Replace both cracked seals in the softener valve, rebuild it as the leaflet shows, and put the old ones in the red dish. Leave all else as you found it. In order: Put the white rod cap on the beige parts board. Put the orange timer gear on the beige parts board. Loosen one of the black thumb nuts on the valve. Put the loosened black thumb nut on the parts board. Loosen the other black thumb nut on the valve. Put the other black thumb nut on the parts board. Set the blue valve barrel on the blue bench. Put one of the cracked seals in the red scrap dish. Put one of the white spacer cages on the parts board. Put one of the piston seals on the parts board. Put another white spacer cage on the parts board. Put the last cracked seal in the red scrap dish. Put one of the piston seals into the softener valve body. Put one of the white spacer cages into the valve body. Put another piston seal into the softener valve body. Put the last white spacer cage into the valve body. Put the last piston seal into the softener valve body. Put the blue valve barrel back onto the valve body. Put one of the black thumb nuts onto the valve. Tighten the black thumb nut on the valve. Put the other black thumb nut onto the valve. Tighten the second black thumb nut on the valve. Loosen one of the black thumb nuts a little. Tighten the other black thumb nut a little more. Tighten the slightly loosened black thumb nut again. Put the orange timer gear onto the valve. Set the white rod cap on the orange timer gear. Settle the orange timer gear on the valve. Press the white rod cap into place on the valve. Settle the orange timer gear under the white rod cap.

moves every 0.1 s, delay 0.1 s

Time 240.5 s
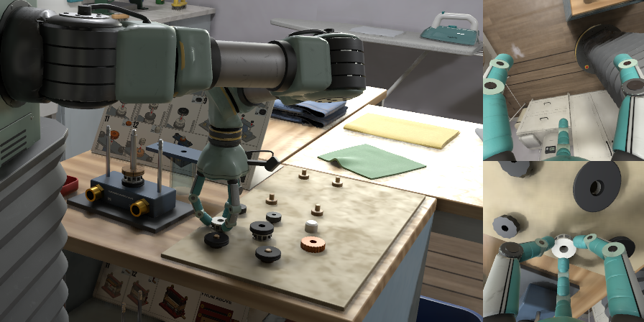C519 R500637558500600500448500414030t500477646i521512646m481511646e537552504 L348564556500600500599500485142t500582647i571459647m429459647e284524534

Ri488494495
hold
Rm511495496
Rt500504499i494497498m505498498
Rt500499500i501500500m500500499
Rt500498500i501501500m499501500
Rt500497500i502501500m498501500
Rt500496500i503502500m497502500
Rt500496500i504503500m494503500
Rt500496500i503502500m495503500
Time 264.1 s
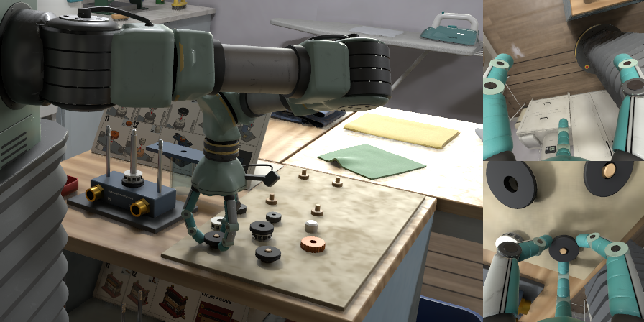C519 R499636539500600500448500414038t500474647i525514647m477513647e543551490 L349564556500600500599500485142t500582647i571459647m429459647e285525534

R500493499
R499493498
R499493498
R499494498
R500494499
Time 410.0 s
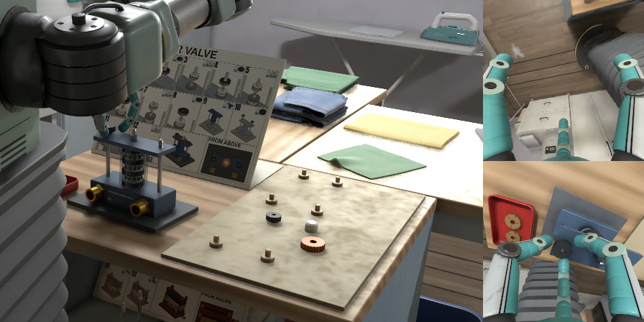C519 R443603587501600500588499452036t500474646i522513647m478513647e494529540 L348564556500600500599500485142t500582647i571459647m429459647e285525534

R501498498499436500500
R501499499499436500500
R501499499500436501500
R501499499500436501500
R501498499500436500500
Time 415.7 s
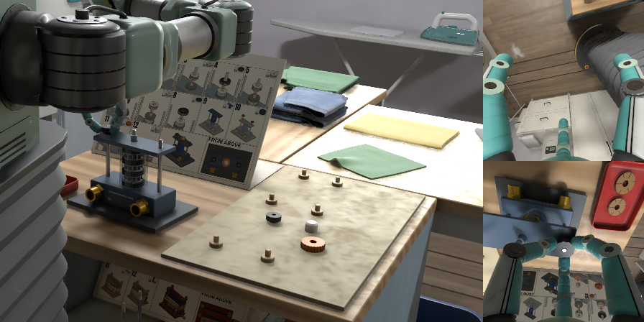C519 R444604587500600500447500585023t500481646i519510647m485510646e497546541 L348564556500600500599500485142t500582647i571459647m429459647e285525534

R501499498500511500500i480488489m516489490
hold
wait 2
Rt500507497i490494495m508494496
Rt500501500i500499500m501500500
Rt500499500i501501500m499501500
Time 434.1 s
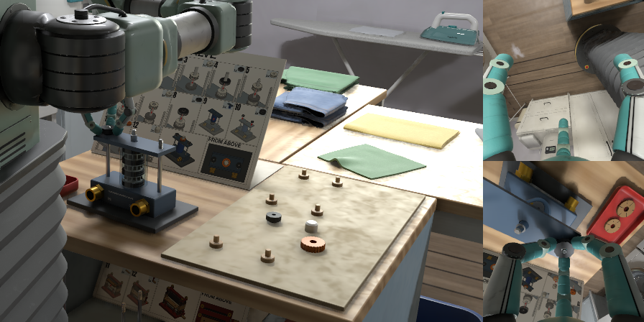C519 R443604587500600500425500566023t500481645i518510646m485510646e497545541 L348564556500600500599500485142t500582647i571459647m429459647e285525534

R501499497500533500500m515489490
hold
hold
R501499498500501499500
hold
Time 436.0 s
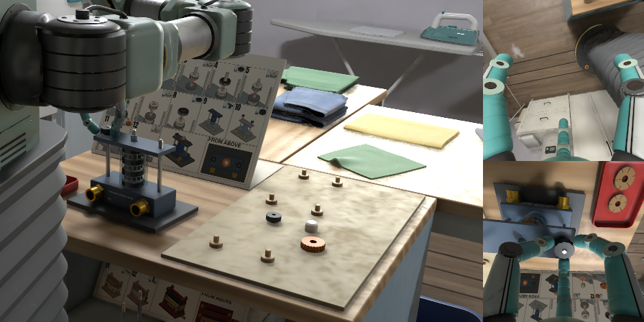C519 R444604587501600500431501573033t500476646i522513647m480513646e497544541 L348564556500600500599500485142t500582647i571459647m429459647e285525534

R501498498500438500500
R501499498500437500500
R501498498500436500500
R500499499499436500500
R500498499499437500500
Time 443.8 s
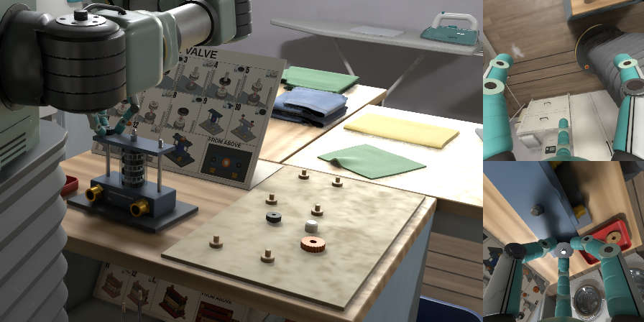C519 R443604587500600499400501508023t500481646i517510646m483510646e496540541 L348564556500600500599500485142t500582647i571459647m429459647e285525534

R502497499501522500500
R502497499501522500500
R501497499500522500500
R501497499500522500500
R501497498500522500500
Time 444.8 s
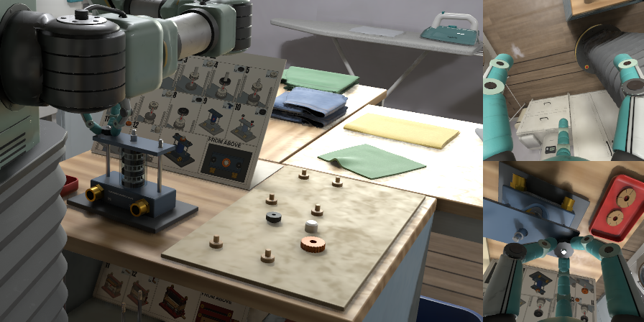C519 R443604587500600500428500570023t500481646i518510646m483511646e497544541 L348564556500600500599500485142t500582647i571459647m429459647e285525534

R501498499500522500500
R502498499500520500500i479492488
R502498499500516500500
R502498499500510500500
R502498499500505500500
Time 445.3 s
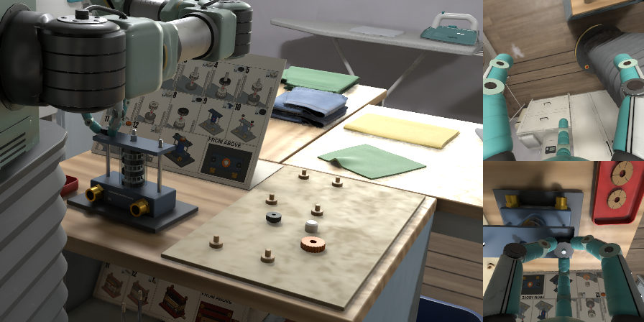C519 R443604587500600500452500588023t500481646i518510646m483511646e497546541 L348564556500600500599500485142t500582647i571459647m429459647e285525534

hold
hold
R501499498
hold
hold
Ri479492489
R501499498500500500500
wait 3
Rt500512495i480492490m517489490
Rt500506498i490496496m509494496
Rt500499500i500500501m500500501
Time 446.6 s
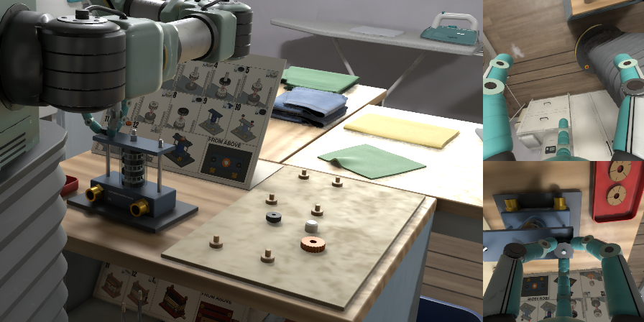C519 R443604587500600500455500589025t500480646i518511647m482511647e497546541 L348564556500600500599500485142t500582647i571459647m429459647e285525534

Rt500498500i501501500m499501500
Rt500497500i502501500m498501500
Rt500497499i503502499m497501499
hold
Rt500499500
Rt500498500
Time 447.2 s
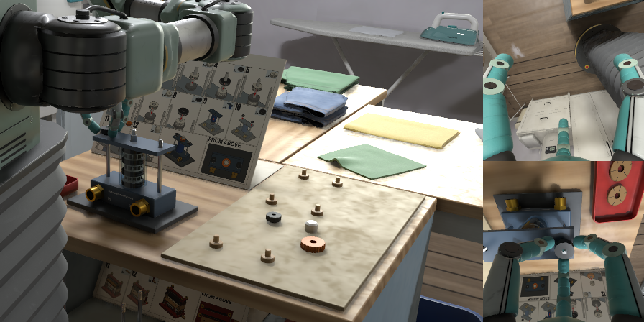C519 R443605587500600500455501589033t500476646i522513646m479513646e497546541 L348564556500600500599500485142t500582647i571459647m429459647e285525534

R500498499500492500500t500498501
R501497499500479500500m499500501
R502497500500463500500
R501497499500449500500
R501498499500441500500i501500501
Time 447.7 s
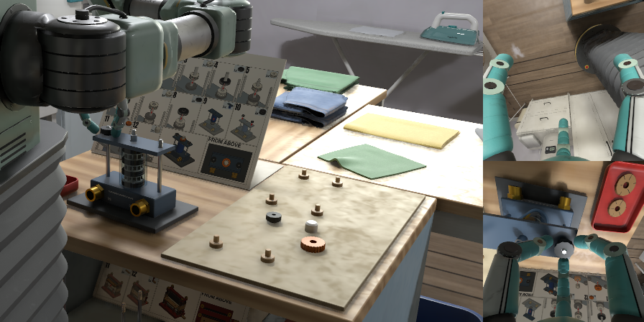C519 R444604587501600500424501565035t500474647i522513646m478513647e497544541 L348564556500600500599500485142t500582647i571459647m429459647e285525534

R500498498500437500500
R501499498500437500500
R501499499500437501500
R501499499499437501500
R501498499500436500500
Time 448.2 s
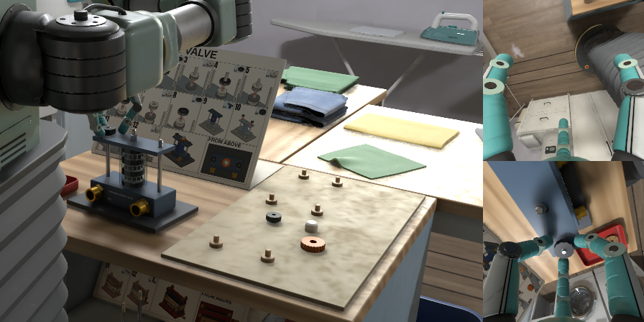C519 R443604587500600500401500483036t500474647i523513647m478513647e496539541 L348564556500600500599500485142t500582647i571459647m429459647e285525534

R501498498500436500500
R501498498500436500500
R501499498500437500500
R501499498500437500500
R501498498500437500500
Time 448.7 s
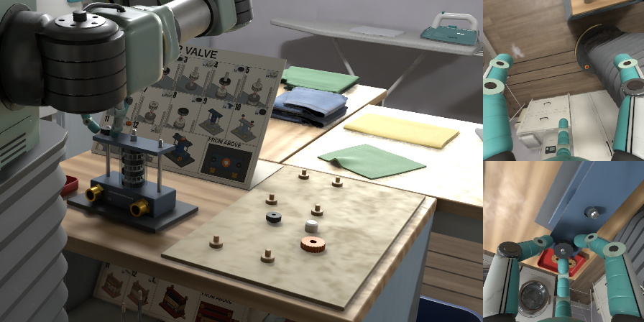C519 R443604587501600500469500405036t500474647i523513647m478513647e496534541 L348564556500600500599500485142t500582647i571459647m429459647e285525534

R501498498499437500500
R500498498500436500500
R500498498500436500500
R500498498500436501500
R501498499499437500500
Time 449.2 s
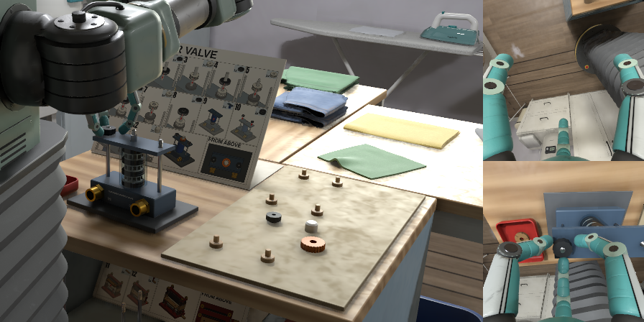C519 R443604587501600500563499422036t500474647i523513647m478513647e495530540 L348564556500600500599500485142t500582647i571459647m429459647e285525534

R501498499500444500500
R501499499500455500500
R500499498500470501500
hold
R501498499500495500500
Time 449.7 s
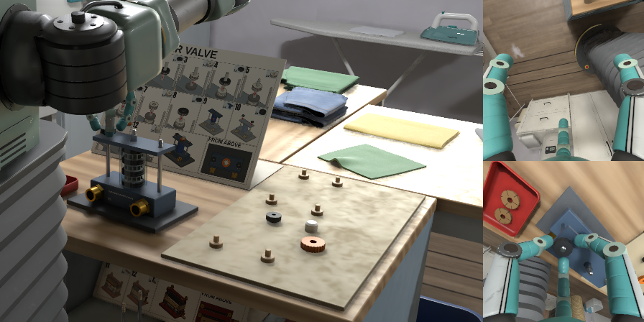C519 R443604587500600500597500475036t500474647i523513647m478513647e494528540 L348564556500600500599500485142t500582647i571459647m429459647e285525534

hold
hold
Rt500501500i498499500m501499500
Rt500505500i495497500m505497500
R501499498i495497500
Rt500505500i495497500m505497500
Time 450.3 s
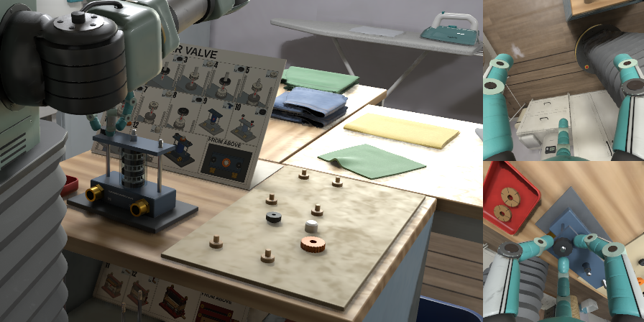C519 R443603587501600500597499476030t500477647i520511647m480511647e494528540 L348564556500600500599500485142t500582647i571459647m429459647e285525534

Rt500499500i495497500m505497500
Rt500502499i498499499m503498499
Rt500511495i488493493m513493493
Rt500519491i478488486m522488486
Rt500523488i473485482m527485481
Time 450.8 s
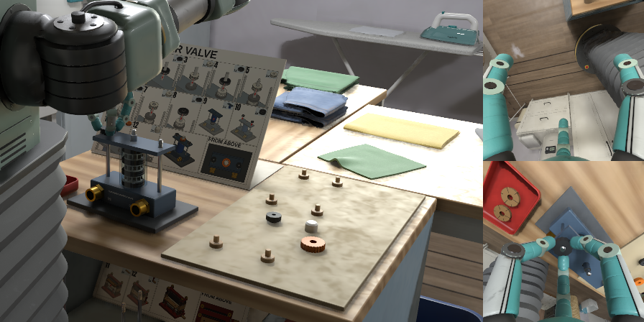C519 R443604587501600500597499475023t500479646i517509646m484510647e494528540 L348564556500600500599500485142t500582647i571459647m429459647e285525534

R500499498500503500500t500522489i474486483m525485482
R500499498500507500500m525484483
R500499498500513500500i475486484
R501499498500517500500m524483483
R501498498500520500500
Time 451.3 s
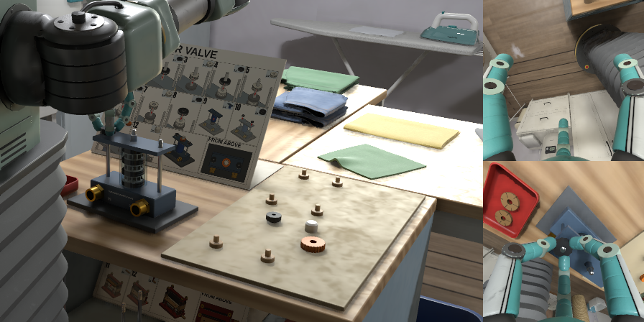C519 R443604587501600499593499463023t500480646i517508646m485510646e494529540 L348564556500600500599500485142t500582647i571459647m429459647e285525534

R501498498501522500500
R500498499501522500500
R501498499500522500500
R501498499500522500500
R501498499500522500500
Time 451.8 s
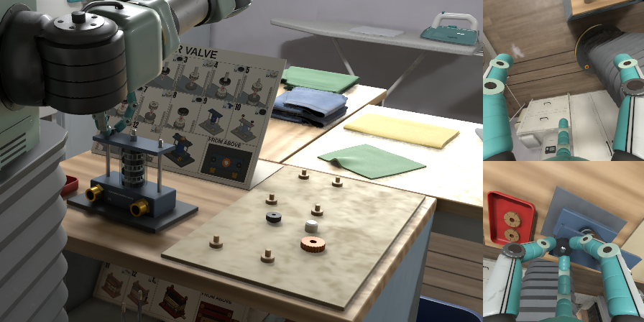C519 R443604587501600499575499434023t500480646i517508646m484510646e494530541 L348564556500600500599500485142t500582647i571459647m429459647e285525534

R501498499501522500500i474487484m523482483
R501498499501522500500
R501498499500522500500
R501498499500522500500
R501498499500522500500
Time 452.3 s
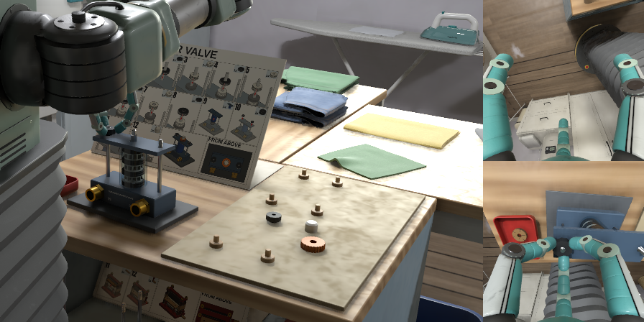C519 R443604587500600499548499412023t500480646i516509646m484510646e495531541 L348564556500600500599500485142t500582647i571459647m429459647e285525534

R501498498501522500500
R501499498500522500500i475487484m524481483
R501499499500522500500
R501499499500522500500
R501499499501522500500
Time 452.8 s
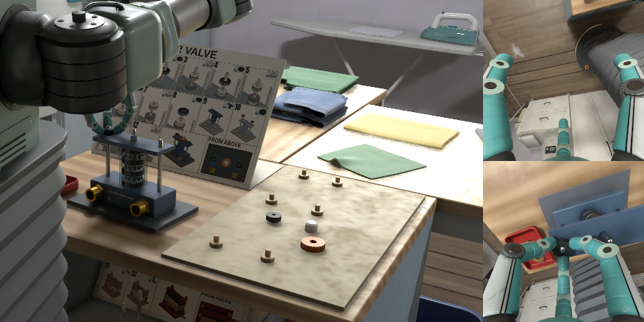C519 R443604587500600499516499401023t500480646i516509646m484510646e495532541 L348564556500600500599500485142t500582647i571459647m429459647e285525534

R501499499501522500500
R501499499500522500500
R501499499500518500500
R501499499500514500500m523480482
R501499499500510500500
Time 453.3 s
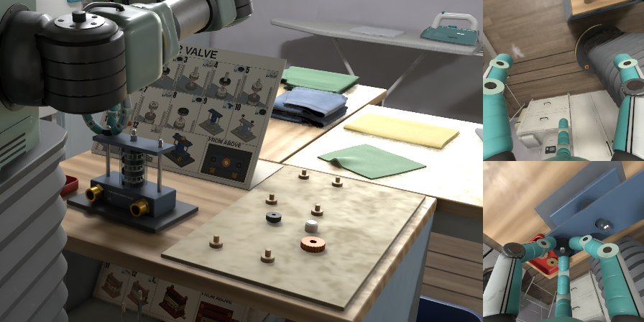C519 R443604587500600500486500401023t500480646i516508646m484510646e495533541 L348564556500600500599500485142t500582647i571459647m429459647e285525534

R501499499500508500500
R501499499500507500500
R501499499500507500500
R501499499500507500500
R501499499500508500500
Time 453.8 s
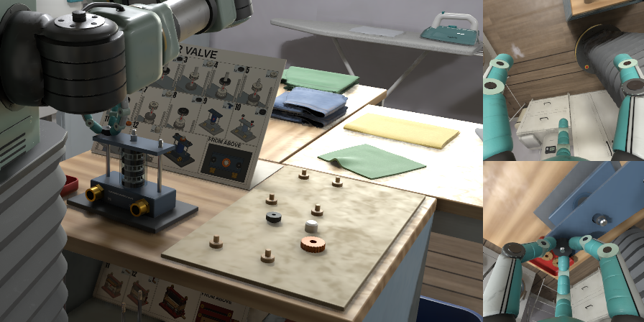C519 R443604587500600499474500403023t500480646i516508646m484510646e495533541 L348564556500600500599500485142t500582647i571459647m429459647e285525534

R501499499500508500500
R501499499500508500500
R501499499500507500500
R501499499501507500500i474489484m522479482
R501499499501508500500
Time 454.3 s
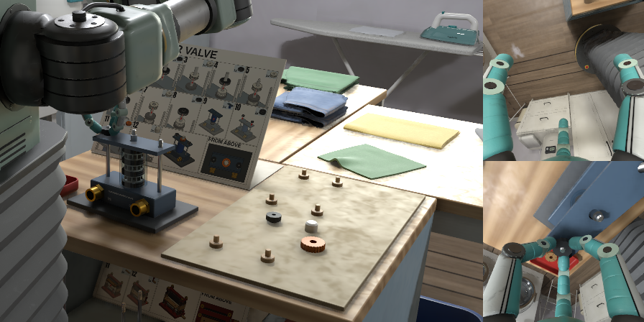C519 R443604587500600500464500407023t500480646i516508646m484510646e495534541 L348564556500600500599500485142t500582647i571459647m429459647e285525534

R501499499500500500500
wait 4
Rt500519491i477489486m523483484
Rt500509496i489495495m510491494
Rt500499500i500500501m499500500
Rt500498500i501501500m499500500
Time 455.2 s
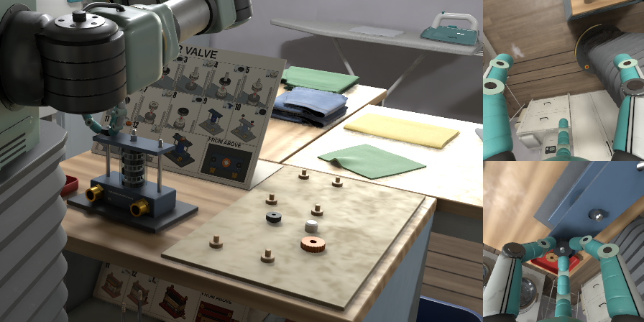C519 R443604587500600500464500407024t500479646i516509646m483510647e495534541 L348564556500600500599500485142t500582647i571459647m429459647e285525534

Rt500497500i502501500m498501500
Rt500496500i503502499m497501500
Rt500494500i507504499m493503499
Rt500496500i507504500m493503500
Ri505503500m496502500
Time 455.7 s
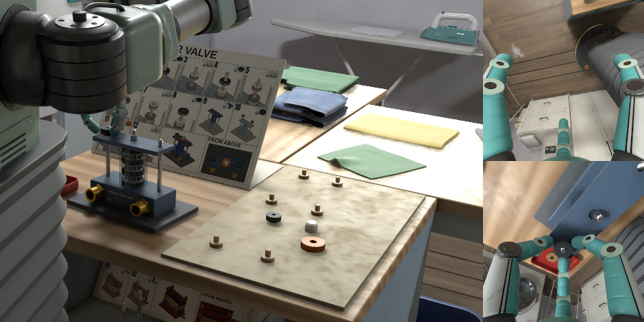C519 R443604587500600500464500407036t500473646i522513646m478513646e495534541 L348564556500600500599500485142t500582647i571459647m429459647e285525534

Rt500499500
hold
hold
R501489498500499500500
R502479499500497500500
R504469498501496501500
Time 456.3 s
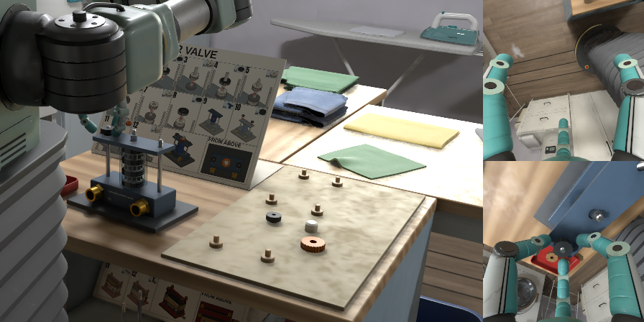C519 R443602587500600499464500407042t500471646i525515646m475514647e495532540 L348564556500600500599500485142t500582647i571459647m429459647e285525534

R509466497501494501500
R519473494500489500500
R530483491500483500500
R540494490500479500500
R545500489500478500500
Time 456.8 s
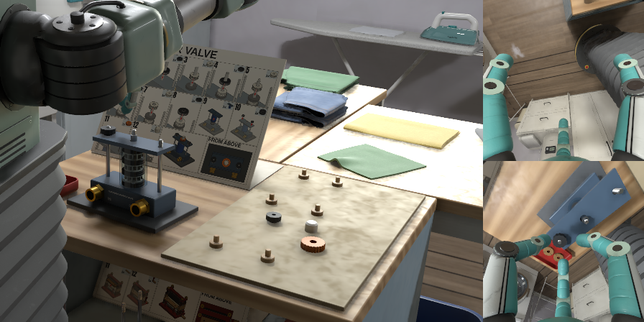C519 R450591586500600500480500402042t500471646i525515646m475514647e503525535 L348564556500600500599500485142t500582647i571459647m429459647e285525534

R547503488500478500500
R547503487500478500500
R546502487500478500500
R546502487500478500500t500499500m499501500
R546502488500478500500
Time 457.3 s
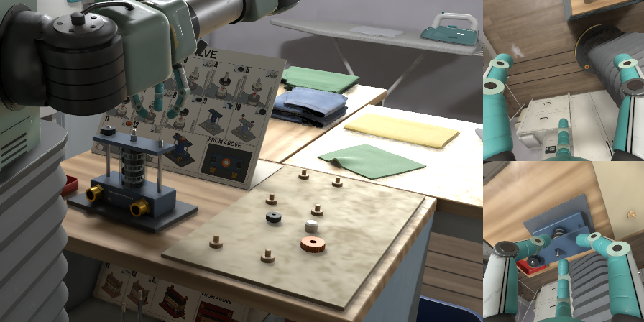C519 R471593582500600500515500401042t500471646i525515646m475514647e516525525 L348564556500600500599500485142t500582647i571459647m429459647e285525534

R546503489500478500500
R546504489500478500500
R545507489500478500500
R543511488500478499500
R540516487500477499500
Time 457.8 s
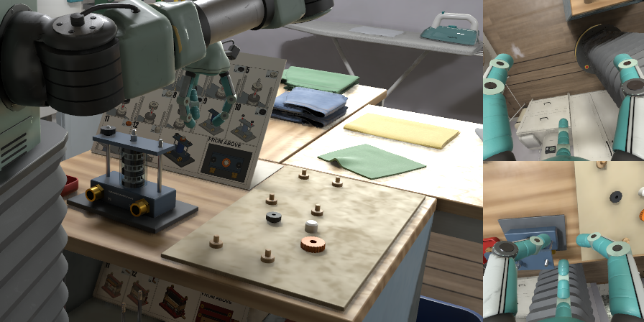C519 R492595578499600500548500412043t500470646i525515646m474515647e527527515 L348564556500600500599500485142t500582647i571459647m429459647e285525534

R537521486500476500500
R536525486500476500500
R535527486500476500500
R535529486501477500500
R534529487501476500500
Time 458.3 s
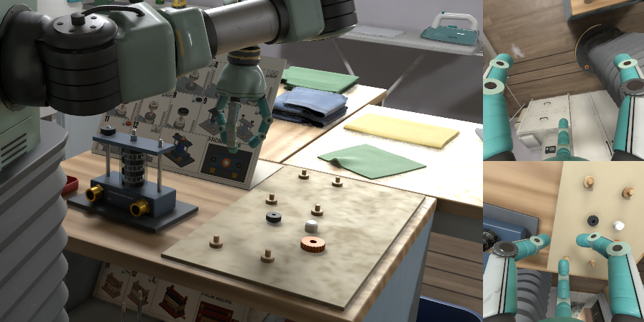C519 R509606573500600500576500435043t500470646i525515646m474515647e534532508 L348564556500600500599500485142t500582647i571459647m429459647e285525534

R533530487500476500500
R531531488500476499500
R528532488500478499500
R520532492501483500500
R511531495500489500500
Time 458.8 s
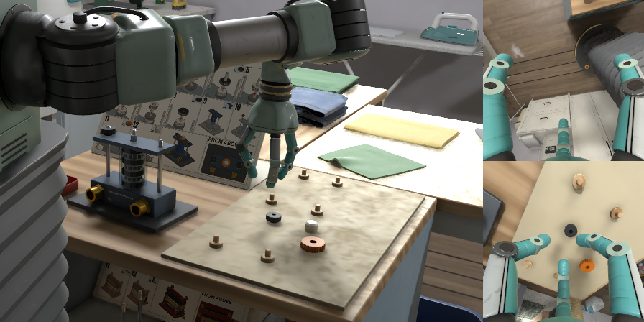C519 R524621569500600500594500467043t500470646i525515646m474515647e537540503 L349564556500600500599500485142t500582647i571459647m429459647e285525534

R503526498500493500500
R499519499500495500500
R498510499
hold
hold
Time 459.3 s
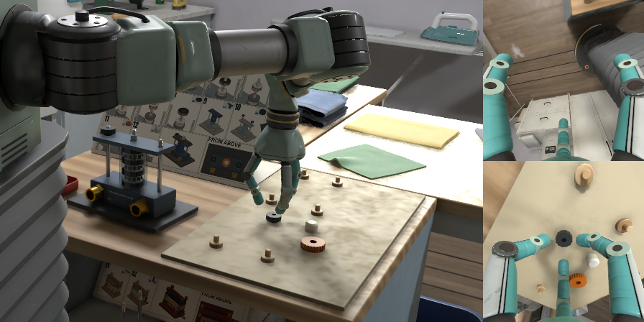C519 R526631569499600499597501476043t500470646i525515646m474515647e537544504 L349564556500600500599500485142t500582647i571459647m429459647e285525534

hold
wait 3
R498498500
hold
hold
hold
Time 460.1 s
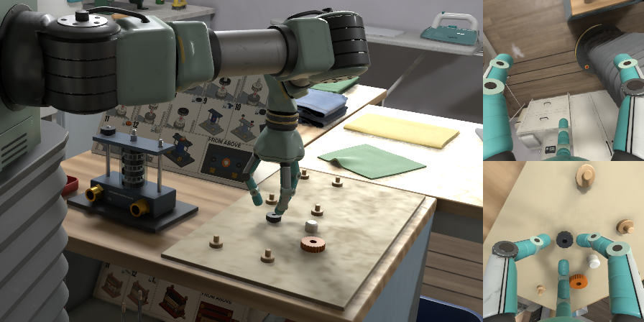C519 R525631569499600500597501476043t500470646i525515646m474515647e537544504 L349564556500600500599500485142t500582647i571459647m429459647e285525534

R499502499
R500506499501500499500m501499500
R500511498t500504499i495497499m506496498
R501514499t500499500i500500501m501499500
R500512499t500505499i493496498m507496498
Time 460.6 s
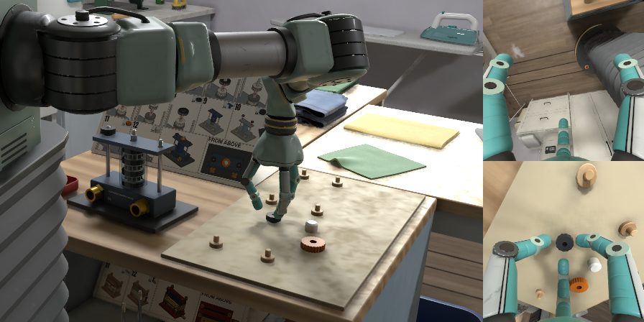C519 R526634569500600500597500476038t500472646i523513646m477513646e537546505 L349564556500600500599500485142t500582647i571459647m429459647e285525534

R500508499t500499501i502501501m497502501
Rm497502501
R500500499
hold
hold
hold
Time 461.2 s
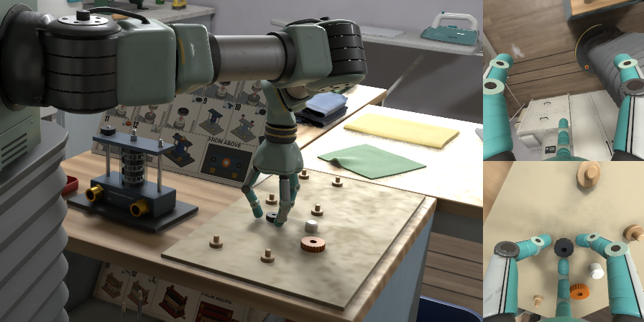C519 R526637569500600500597500476042t500471647i525514647m475514647e536548505 L349564556500600500599500485142t500582647i571459647m429459647e285525534

Rt500505500i495497500m504497500
hold
Rt500505500i495497500m505497500
Rt500505500i495497500m505498500
Rt500505500i495497500m505498500
Rt500505500i495497500m505497500
